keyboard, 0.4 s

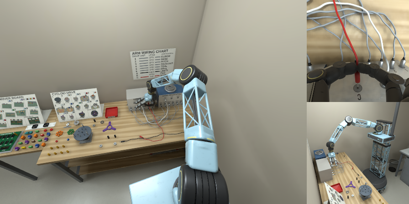R -46 958 888, -14 99 0, -98 -14 -14, 0, tips 0 -14 158, 30 126 155, 0 8 160, -30 126 156. Base. Camera 1074, 0 71 70, 100 0 0

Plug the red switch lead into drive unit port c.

> d1 w3
